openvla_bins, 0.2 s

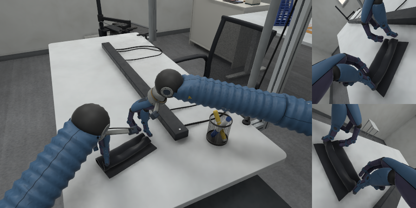R -45 100 794, 5 83 55, -89 -22 41, 34, tips 15 17 145, 23 66 142, 6 66 142, -9 32 71. L -163 168 700, 2 85 53, 31 50 -81, 34, tips 15 -16 145, 23 -66 142, 6 -66 142, -9 -32 70. Camera 589, 0 -82 -57

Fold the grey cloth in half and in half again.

134 115 121 128 128 128 102 128 122 128 128 133 129 128 134 128 128 128 128 135 119 126 129 138 137 63 128 124 128 128 130 128 128 131 127 128 128 127
